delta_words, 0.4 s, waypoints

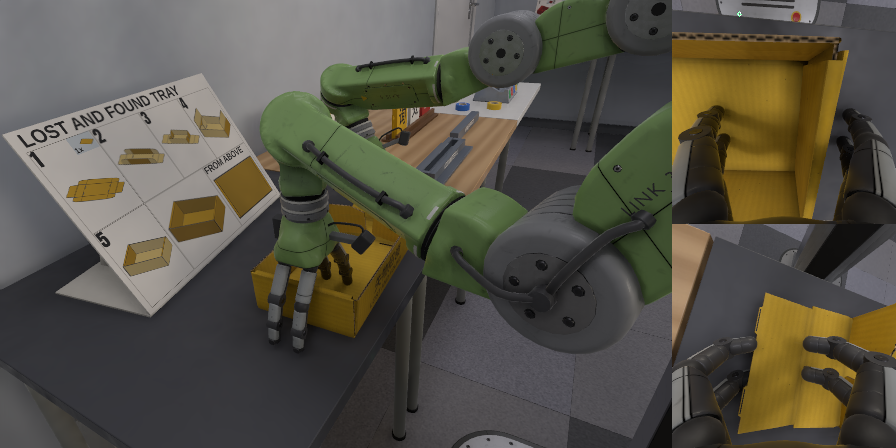R 90 393 742, 35 88 -32, -24 -24 -94, 45, tips 19 -34 132, 18 27 130, -18 26 130, -18 -29 131. L -50 395 471, 0 100 1, -44 0 -90, 126, tips 19 74 147, 18 -75 147, -18 -74 147, -18 74 147. Base. Camera 1169, -2 49 87, 100 5 0

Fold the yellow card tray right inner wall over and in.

R right 4 up 9 near 5 tipnear 1 ccw 2 tipleft 7 close 6t500504500i500498499m500499500r500505499 L right 2 down 14 near 3 tipnear 4 tipleft 1 close 9t500500500i500510503m500503502r500500500 B500500500
